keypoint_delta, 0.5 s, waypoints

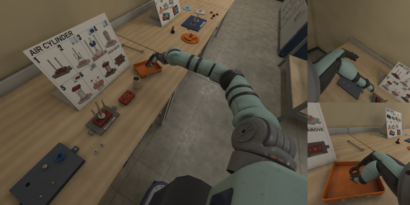R 21 548 683, -61 79 -4, -7 0 100, 15, tips 13 20 105, 12 57 105, 5 37 53. L -264 243 2, -7 43 90, 94 -27 20, 81, tips 13 10 103, 18 -89 104, 3 -89 105. Base. Camera 596, 8 81 58, 100 -10 0

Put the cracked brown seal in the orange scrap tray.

R500531501499501514501501485t501511498i501490497m500500500 L500500500 B500500500
